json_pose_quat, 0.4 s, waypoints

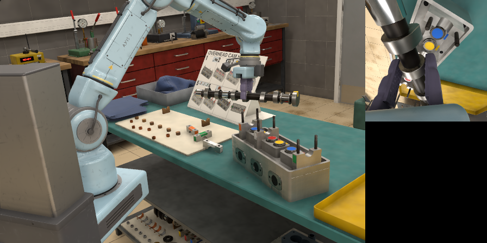R 447 -351 219, -20 3 -98, 97 -16 -20, 33. Base. Camera -688 -627 535, 87 39 -32, 38 -92 -9
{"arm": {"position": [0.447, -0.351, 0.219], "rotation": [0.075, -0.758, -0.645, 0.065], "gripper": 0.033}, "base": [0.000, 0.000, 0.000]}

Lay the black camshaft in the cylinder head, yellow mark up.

{"arm": {"position": [0.381, -0.438, 0.222], "rotation": [0.090, -0.887, -0.451, 0.050], "gripper": 0.000}}
